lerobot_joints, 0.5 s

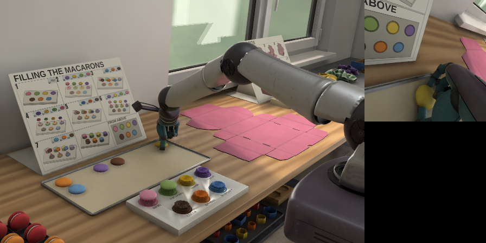R joints 14 83 -6 37 -28 31 55, 775 -247 0, 0 0 -100, 67 -74 0, 24, tips 16 20 107, 16 74 107, 7 44 70, -10 41 62, -21 40 56. Torso joints 729. Camera -111 797 599, 57 -74 -34, -77 -63 7
{"j1.pos": 13.6, "j2.pos": 83.4, "j3.pos": -6.2, "j4.pos": 37.0, "j5.pos": -27.6, "j6.pos": 31.4, "j7.pos": 55.4, "grip.pos": 25, "thumb_x.pos": 16.2, "thumb_y.pos": 19.7, "thumb_z.pos": 106.5, "index_x.pos": 16.4, "index_y.pos": 74.2, "index_z.pos": 107.2, "middle_x.pos": 6.6, "middle_y.pos": 43.8, "middle_z.pos": 69.9, "ring_x.pos": -9.6, "ring_y.pos": 40.6, "ring_z.pos": 62.0, "little_x.pos": -20.8, "little_y.pos": 40.1, "little_z.pos": 55.8, "t1.pos": 729.5}

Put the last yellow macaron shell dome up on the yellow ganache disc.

{"j1.pos": 12.9, "j2.pos": 78.9, "j3.pos": -6.6, "j4.pos": 42.4, "j5.pos": -27.8, "j6.pos": 30.6, "j7.pos": 56.0, "grip.pos": 9, "thumb_x.pos": 16.4, "thumb_y.pos": 21.9, "thumb_z.pos": 106.1, "index_x.pos": 16.3, "index_y.pos": 71.4, "index_z.pos": 106.7, "middle_x.pos": 6.6, "middle_y.pos": 43.8, "middle_z.pos": 66.0, "ring_x.pos": -9.6, "ring_y.pos": 41.0, "ring_z.pos": 59.3, "little_x.pos": -20.9, "little_y.pos": 40.0, "little_z.pos": 53.7, "t1.pos": 729.5}
